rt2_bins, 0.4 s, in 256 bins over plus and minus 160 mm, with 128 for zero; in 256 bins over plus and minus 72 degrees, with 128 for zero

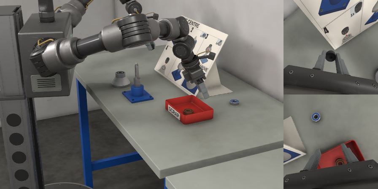R 661 -244 81, 39 4 -92, 9 -100 0, 62. L 506 280 125, 39 2 -92, -46 -86 -21, 28. Base. Camera 304 -1870 754, 6 92 -38, 100 -8 -2

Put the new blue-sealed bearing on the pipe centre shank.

0 198 154 119 128 127 139 112 128 128 128 128 128 128 211 128 128 128
